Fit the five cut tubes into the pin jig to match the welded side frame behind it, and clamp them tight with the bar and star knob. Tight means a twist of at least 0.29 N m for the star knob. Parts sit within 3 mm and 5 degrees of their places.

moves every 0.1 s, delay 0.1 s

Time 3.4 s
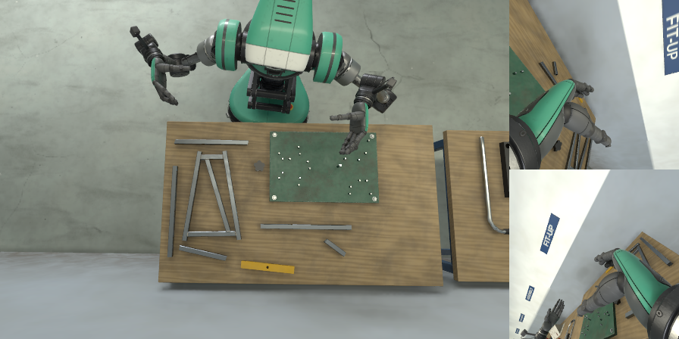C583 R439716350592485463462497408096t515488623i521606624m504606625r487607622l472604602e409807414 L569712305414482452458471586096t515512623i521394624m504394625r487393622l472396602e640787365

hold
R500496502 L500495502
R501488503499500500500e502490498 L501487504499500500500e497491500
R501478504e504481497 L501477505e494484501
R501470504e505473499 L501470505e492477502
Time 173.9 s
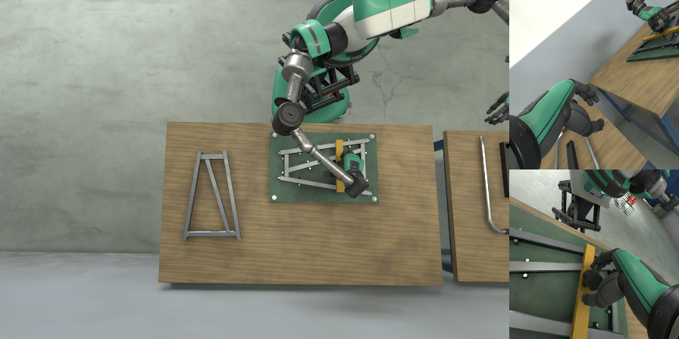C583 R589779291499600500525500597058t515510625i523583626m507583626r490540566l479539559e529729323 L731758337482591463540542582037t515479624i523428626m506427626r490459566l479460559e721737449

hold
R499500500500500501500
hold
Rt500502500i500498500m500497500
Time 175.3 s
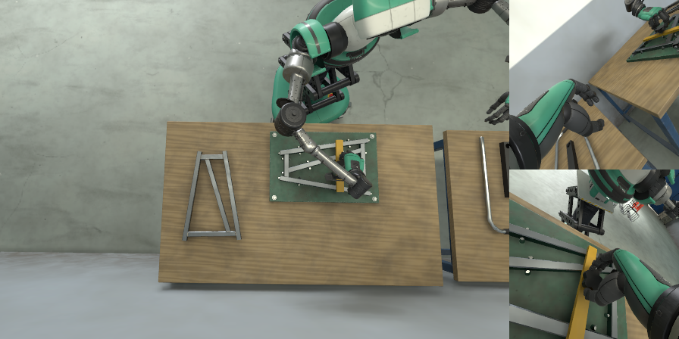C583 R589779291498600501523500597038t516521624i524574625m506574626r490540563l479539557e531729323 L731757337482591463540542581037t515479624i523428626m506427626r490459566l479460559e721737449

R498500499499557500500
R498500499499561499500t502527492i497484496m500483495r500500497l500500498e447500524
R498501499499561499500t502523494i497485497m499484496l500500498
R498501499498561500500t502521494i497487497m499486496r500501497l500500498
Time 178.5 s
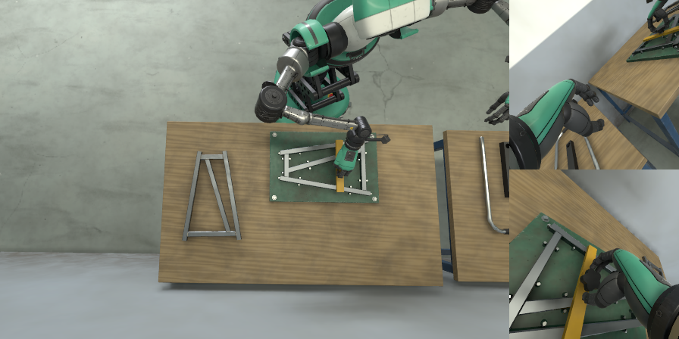C583 R590779292497600501490501401054t515512625i524581625m507581626r490542558l478541552e511719333 L731758337482591463540542582037t515479624i523428626m506427626r490459566l479460559e721737449

R499499500500443499500r500498504l500500503
R499499499500445498500
R499499498501448498500l500500502
R499499498501450498500r500500502e496506503
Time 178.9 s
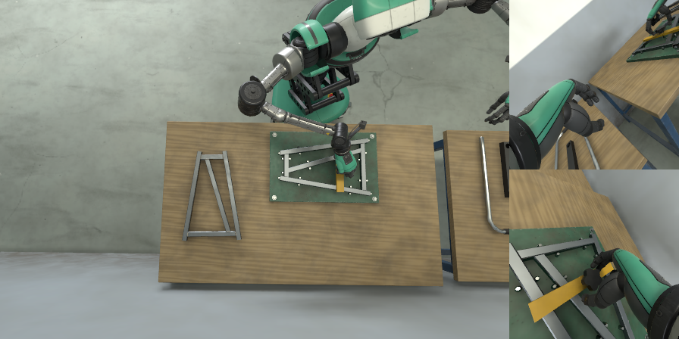C583 R590780292497600501570503428058t515510625i524583626m507583625r490539564l478540557e496729342 L731757337482591463540542581037t515479624i523428626m506427626r490459566l479460559e721737449

R500499498501450499500
R500499499501448499500l501500501
R501500499502444499500r500501501
R501500499502442499500
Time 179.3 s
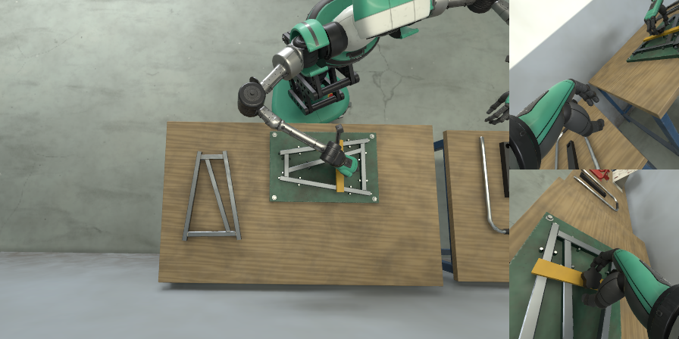C583 R589780292496600500598504482058t515510625i524583626m507583625r490539565l478539559e498730340 L731757337482591462540542581037t515479624i523428626m506427626r490459566l479460559e721737449

R501499499502442499500
R501499500502442499500
R502499500502442500500e551498474
R502499501501441500500
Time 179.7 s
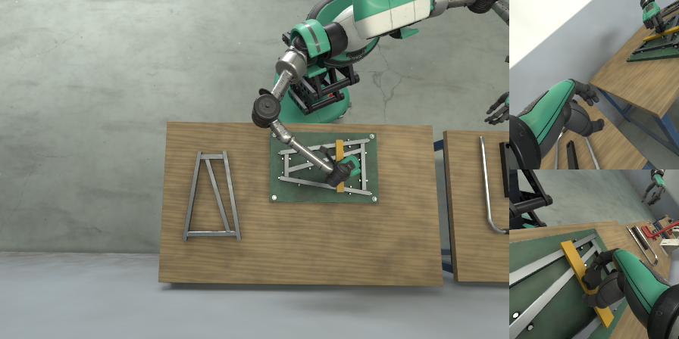C583 R589780291498600500575501567058t515510625i524583626m507583625r490540566l479540559e518731327 L731757337482591463540542582037t515479624i523428626m506427626r490459566l479460559e721737449

R501498501501443500500e552494482
R501499501501460501500
R501499500501481501500
hold
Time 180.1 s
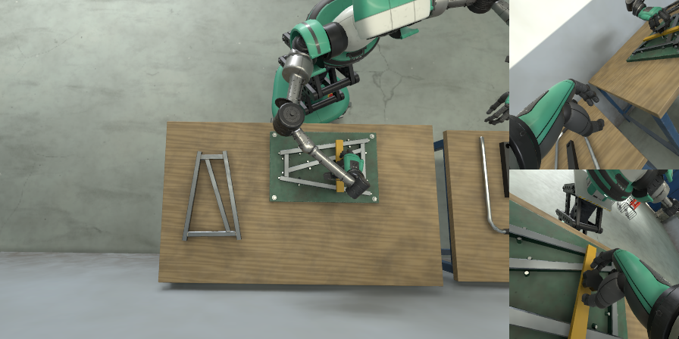C583 R590779291499600501519500598058t515510625i524583626m507583625r490540566l479540559e532729323 L731758337482591463540542582037t515479624i523428626m506427626r490459566l479460559e721737449

hold
hold
Rt500504500i500496500m500495500
Rt500510500i500490500m500490500
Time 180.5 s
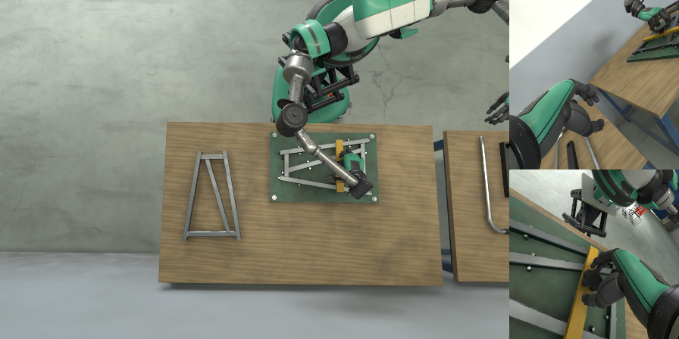C583 R589779291499600501517499598058t515510625i524583626m507583625r490540566l479540559e532729323 L731757337482591463540542581037t515479624i523428626m506427626r490459566l479460559e721737449

Rt500512500i500488500m500488500
Rt500510500i500495500m500495500
R499499500t500503500i499500500m500501500
Rt501512498i499493499m500493498r500500499
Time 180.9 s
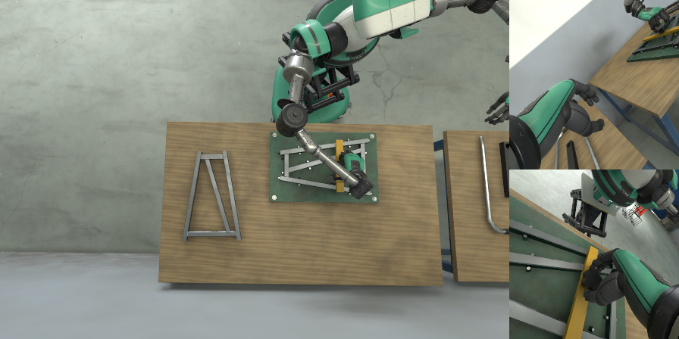C583 R590779291498600501517499598041t515519625i524575626m507575626r490540566l479540559e532729322 L731757337482591463540542581037t515479624i523428626m506427626r490459566l479460559e721737449

Rt503528492i498483496m499484495r500500497l500500498
Rt505540484i498476493m499477491
R499500500499509500500t504537486i498478494m499479492r500500497l501500497
R499500500499530500500t504536487m500479493r500500497e474500507
R499500500499550500500t504534488i497480495m499480493l501501498
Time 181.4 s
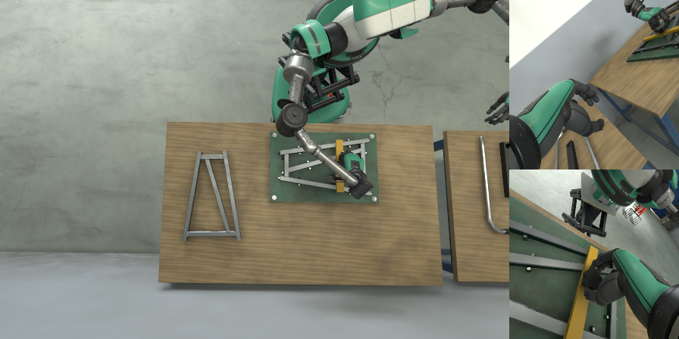C583 R589779291498600501521500598038t515521624i525574625m506574625r490540563l479540557e531729323 L731758337482591463540542581037t515479624i523428626m506427626r490459566l479460559e721737449

R498500500499559500500t503531490i497481496m499482495r500500497l500500498e449498520
R498500499499561500500t503527492i497484496m499484495l500500498
R498500499499561500500t503523494i498485497m500486496r500501497l500500498
R498501499499560499500t503520495i498486498m500487497r500501497l500501498
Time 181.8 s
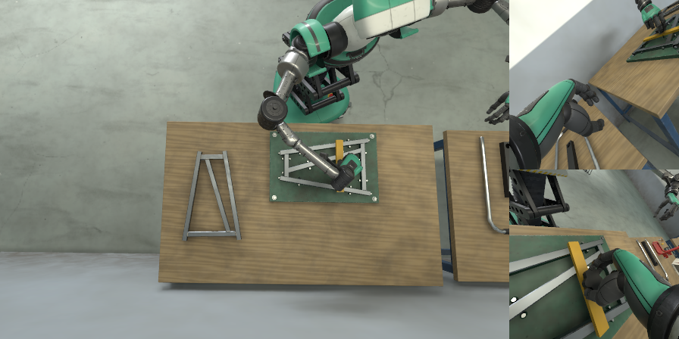C583 R589779292497600501587502550038t514521624i524574625m506575625r490540560l479540554e508729332 L731757337482591462540542581037t515479624i523428626m506427626r490459566l479460559e721737449

R498501499498558499500t502519496i498487498l500501498e463501528 Le501500500
R498500500498556499500t502518496m500488497r500501498l500501498
R499500500499553500500t501517496i498487497
R499500500499551500500t501518496r500501499l500501499
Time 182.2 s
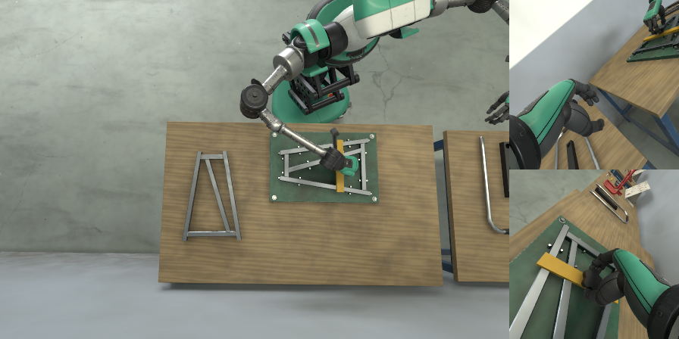C583 R590780292498600501596502473039t515520625i525574626m507575626r490541557l478541552e497730342 L731758337482591462540542581037t515479624i523428626m506427626r490459566l479460559e721737449

R499500500499551501500t501520495m499487496r499502499
R499500501499551501500t501523494i498487497
R499500501499552501500t501524494i498486497m499486496
R500500500499555501500t501525493i498485497
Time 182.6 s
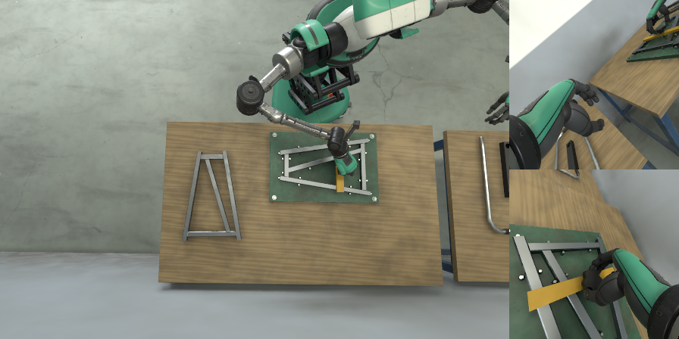C583 R590780292498600501556502417039t515520624i525574625m506574626r490543556l478542551e498727341 L731758337482591463540542581037t515479624i523428626m506427626r490459566l479460559e721737449

R500500500499559501500t502526493m500485496
R500500500499561501500e549477473
R500500500499561501500t501525493m499486496e554475476
R500499499499560501500
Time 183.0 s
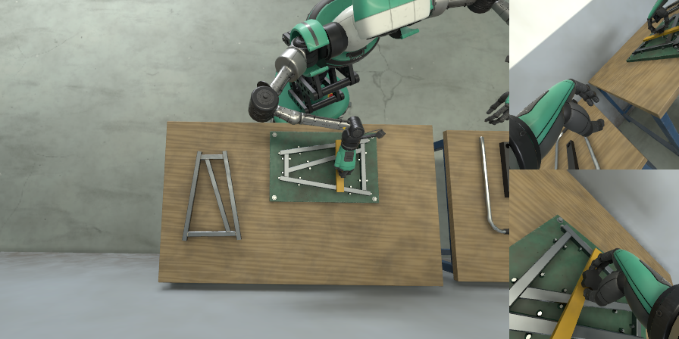C583 R590779292499600501478501402039t515520625i525573626m507574626r490543556l478542551e516719331 L731758337482591463540542582037t515479624i523428626m506427626r490459566l479460559e721737449

R500499499499552502500t501524494i497487497m499487496e549489484
R500499500499530501500
R499499500500511501500t503524494i498488497m500488496
Rt503523494
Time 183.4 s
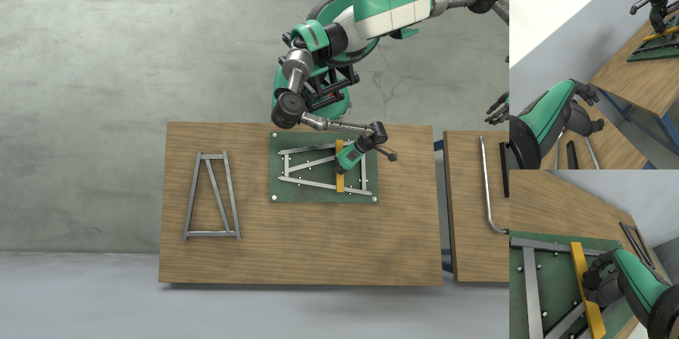C583 R590779291498600500428499430039t514519624i524572625m506573626r490543556l478542551e528716327 L731758337482591463540542582037t515479624i523428626m506427626r490459566l479460559e721737449

Rm500489496
Rt502520496i498490498m500490497
R499499501500498500500t501509499i499496499m500496499
R499499501500496500500t500499500i500501500m500501500
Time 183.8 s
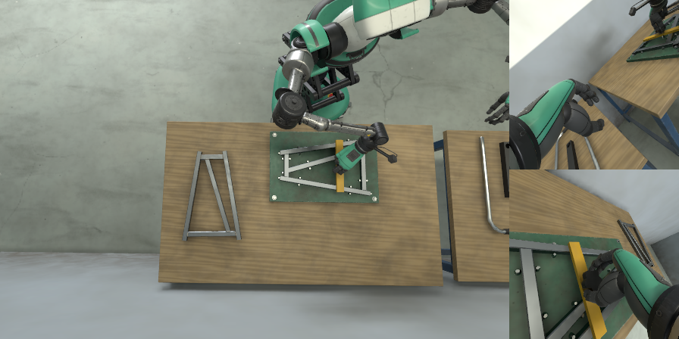C583 R590779291498600501428499430039t514518624i524572625m506573626r490543556l478542551e528717327 L731758337482591463540542581037t515479624i523428626m506427626r490459566l479460559e721737449

R499499501500490500500i500501500
R500499501500483500500t499499500i500502500m500502500
R499500501500469499500t499498500i500502500m500502500e473501510
R499500501501454499500t500496500i500504500m500505500
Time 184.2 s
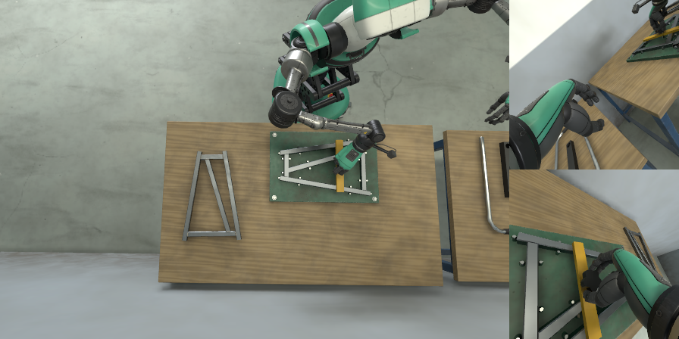C583 R590779291498600501447500415044t514516625i524575626m506576626r490543556l478542551e522717329 L731758337482591463540542581037t515479624i523428626m506427626r490459566l479460559e721737449

R499500501501445499500t500493500i500509500m500509500r500499502l500500503
R499500501501442500500t501495500i499507500m500507500r500498506l501498505
R499500500501442499500r500499505l501497506e453522526
R499500500501442499500r501498504l501499503
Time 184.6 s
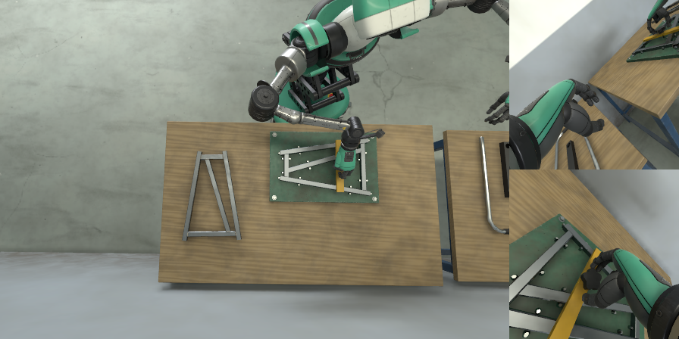C583 R590780292497600502522502402058t515511625i524583626m506583626r490541561l478540555e503724337 L731757337482591463540542581037t515479624i523428626m506427626r490459566l479460559e721737449

R499499500500445498500r501498503l500500502
R498499499500448498500m500499500r500498503l500500502
R499499498501450498500r500500502
R500500498501450499500r500500502e502503497
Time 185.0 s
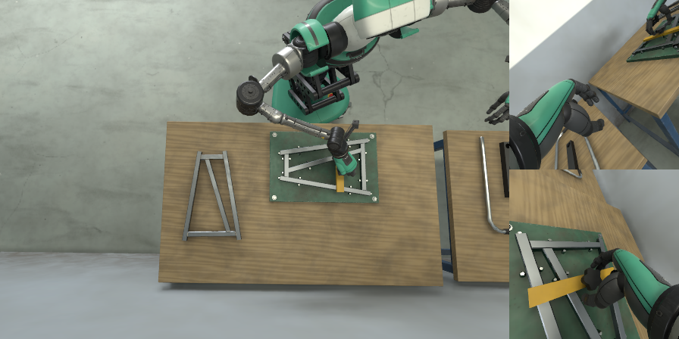C583 R589780292497600501582503443058t515510625i523583626m506583626r490539564l478540558e496730342 L731757337482591463540542581037t515479624i523428626m506427626r490459566l479460559e721737449

R500500498501450499500l500500501
R500499499501448499500r500501502
R500500499502446499500l501499501e527497477
R501500499502444499500
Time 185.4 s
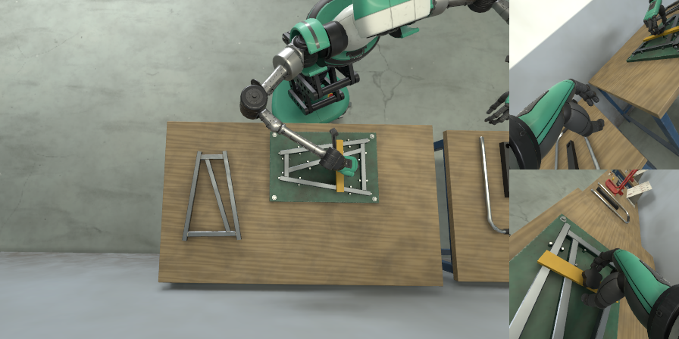C583 R589780292497600500600503502058t515510625i523583626m506583626r490540566l478540559e499730339 L731757337482591463540542582037t515479624i523428626m506427626r490459566l479460559e721736449

R501499499502443499500
R502499500502442500500e548498473
R501499501501442500500
R502499501501442501500
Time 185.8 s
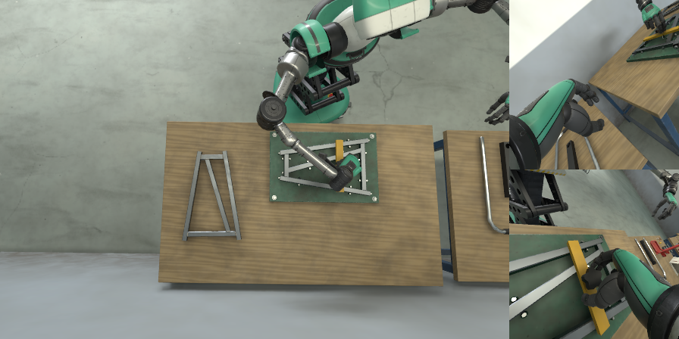C583 R589780291499600500561501579058t515510625i523583626m506583626r490540566l479539560e520729326 L731758337482591463540542582037t515479624i523428626m506427626r490459566l479460559e721737449

R501499501501447501500e548497485
R501499501501466501500
hold
hold
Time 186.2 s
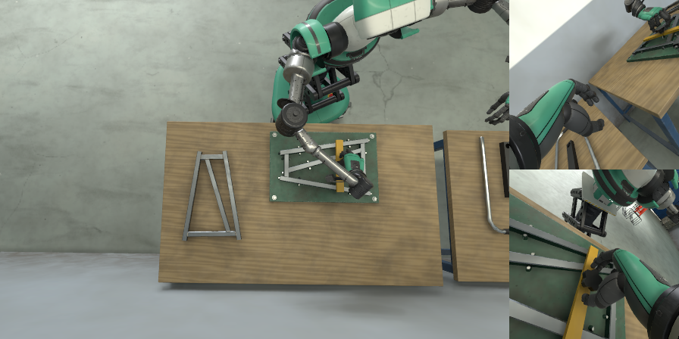C583 R589779291499600501516499599058t515510625i523583626m506583626r490540566l479539560e532729323 L731758337482591463540542581037t515479624i523428626m506427626r490459566l479460559e721737449

R499500500500500501500
Rm500499500
Rt500506500i500494500m500493500
Rt500512500i500489500m500488500
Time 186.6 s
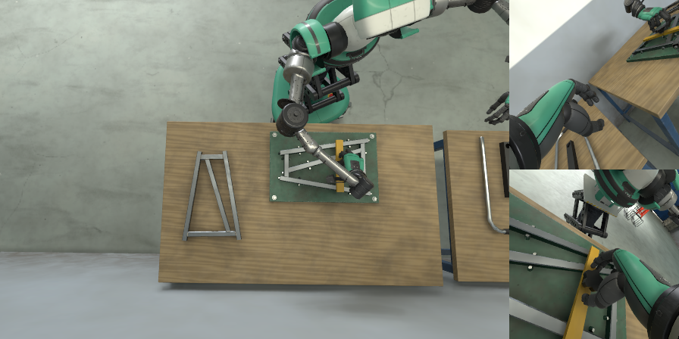C583 R589779291498600501516499599056t515511625i523582626m506581626r490540566l479539560e533729323 L731758337482591463540542582037t515479624i523428626m506427626r490459566l479460559e721737449

R500499500i500488500
Rt500505500i500495500m500499499
Rt500499500i500499500m500497499
Rt501517496i499491498m500489496r500500498l500501499
Rt503533490i498482496m499480494r500500497l500500497
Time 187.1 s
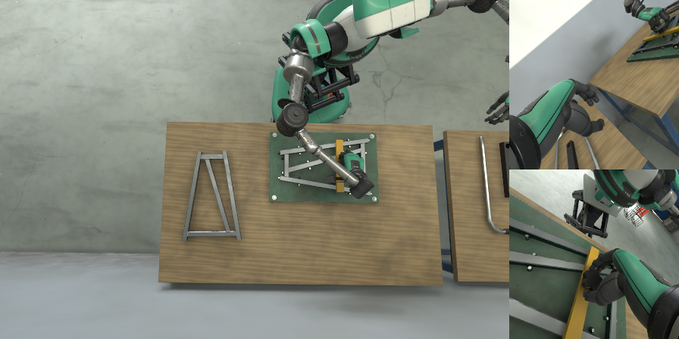C583 R589779291498600501516499599042t515518625i524575626m506576626r490540566l479539560e533729323 L731757337482591463540542581037t515479624i523428626m506427626r490459566l479460559e721737449

Rt504542484i498477494m499476491
R500500500500514500500t503538485i498479494m499477491r500500497l501500497
R499500499499537500500t503537486i498479494m500477492r500500497l501501497
R499500499499554500500t502534488i497481495m499479493e453502515
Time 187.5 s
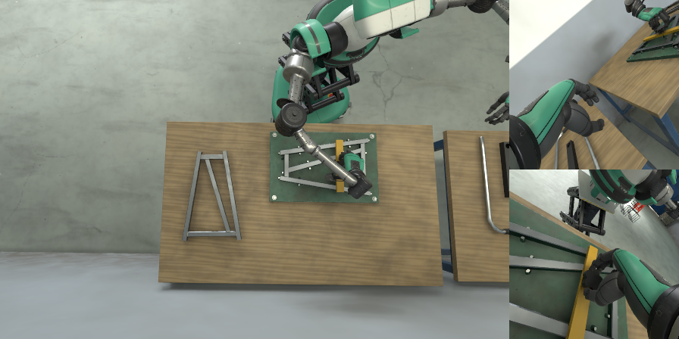C583 R589780291497600501536500593037t516522624i524573625m506574626r491540562l479539556e528729324 L731758337482591463540542581037t515479624i523428626m506427626r490459566l479460559e721737449

R498500499499560500500t502530491i498483496m499481494r500500497l500500498
R498500499499561499500t502525493i498485497m499483495r499500497l500500498e447499526
R499500499498561499500t501521494i498487497m500485496l500500498
R499501499498560500500t501518496i498489498m500487497r500501497l500501498
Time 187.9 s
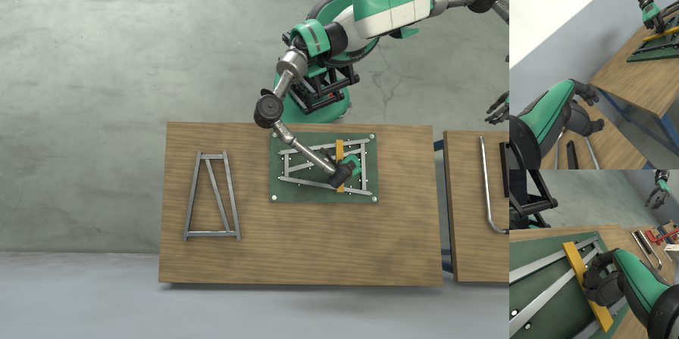C583 R590780292497600501593502537038t516521624i525574626m507574626r490540559l479540553e507729333 L731757337482591462540542581037t515479624i523428626m506427626r490459566l479460559e721737449

R498501499499557500500t500516497i498490498m500488497r500501498
R498500499499555499500l500501499
R498500499499553500500t500518496i498489498m499487497r500501499l500501499e483498518
R498500500499551500500t501520495m499486496
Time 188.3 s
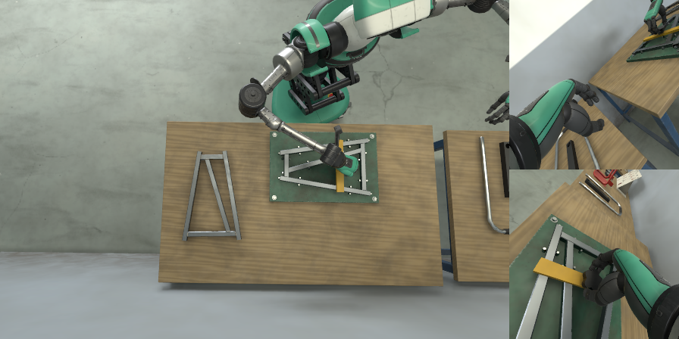C583 R590780292498600501592503461039t516520625i524574626m507574626r490541557l478541551e497730342 L731758337482591463540542581037t515479624i523428626m506427626r490459566l479460559e721737449

R498500500499550501500t501521495i498488498r500501499
R499500500499550501500i498487497r499501499
R499500500499553501500t500522494m499485495
R499500500499557501500r499501499
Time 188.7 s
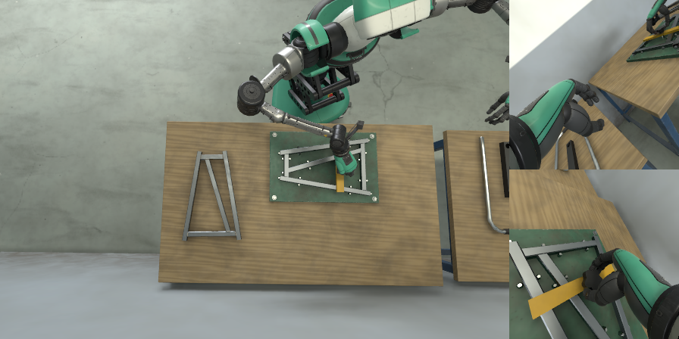C583 R590780292499600502546502411038t516521624i524574626m507574626r490542556l478541551e499727340 L731758337482591463540542581037t515479624i523428626m506427626r490459566l479460559e721737449

R499500500499560502500
R499500500499561502500t500524494i498487497r500501500
R499500500499561502500e555480475
R499499499499561501500t500525493i498487497m500485496e556481480
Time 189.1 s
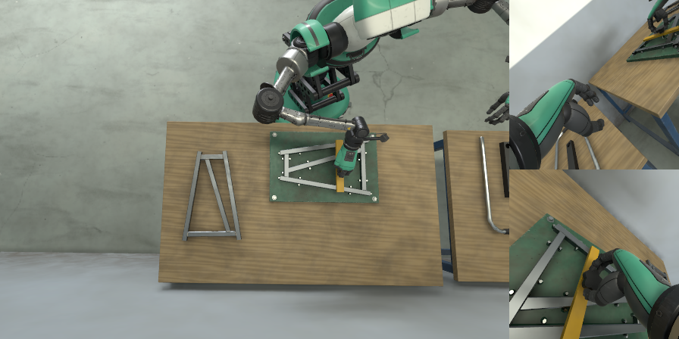C583 R590780292499600501475501403038t516520624i524573625m506574626r490543556l478541551e511722333 L731758337482591463540542582037t515479624i523428626m506427626r490459566l479460559e721737449

R499499500499546501500
R499499500499523501500
hold
hold
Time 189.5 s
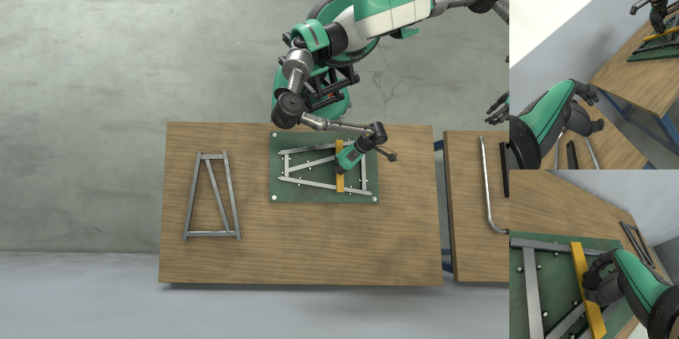C583 R590780291498600501430499429038t515519624i524572625m507573626r490543556l478541551e527717327 L731758337482591463540542582037t515479624i523428626m506427626r490459566l479460559e721737449

R499499501
Rt501517496i499492498m499491497
R499499501500498500500t500505499i500498499m500497499
R499499501500494500500t500499500i500501500m500501500
R499499501500488500500t500499500i500501500m500501500
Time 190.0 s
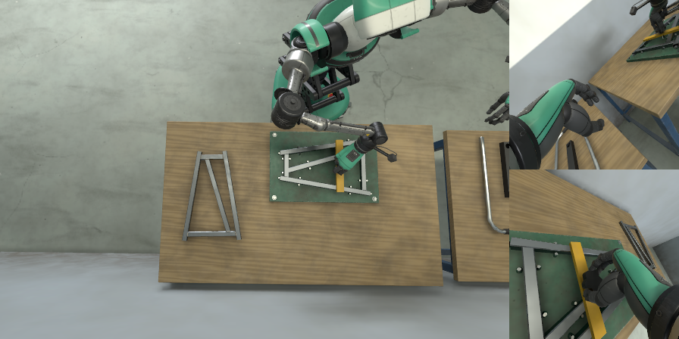C583 R590780291498600501431499428040t515518624i524573625m507574626r490543556l478541551e528717327 L731758337482591463540542582037t515479624i523428626m506427626r490459566l479460559e721737449

R499499501500479500500t499499500i500502500m500502500
R499500501501464500500t499498500i500502500m500502500e468502512
R499500501501450500500t499495500i500506500m500507500r500499502l500499501
R499500501501443499500t500493500i499508500m500508499r500497503l500499503
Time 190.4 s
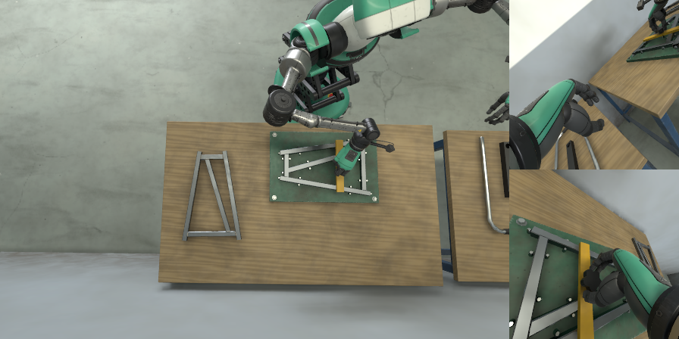C583 R590780292497600501470501404047t515515624i524577625m507577626r490543556l478541551e516718331 L731758337482591463540542581037t515479624i523428626m506427626r490459566l479460559e721737449

R499499501501441499500t500495500m500506499r500498506l500499503e448522526
R498499501501441499500r500500505l501499505
R499499500500442498500i500501500r500500504
R499500499500445498500l500500503
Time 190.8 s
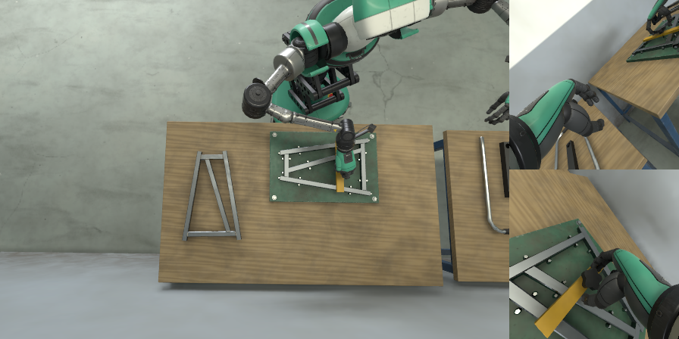C583 R590780292497600502549503413058t515510624i523583625m507583625r490541562l479540556e499727340 L731757337482591463540542581037t515479624i523428626m506427626r490459566l479460559e721737449

R499499498500448498500r500500502l500500502e488511510
R499499499501449498500r500500502
R500499498501450498500r500500502l500500502
R500500498501448499500
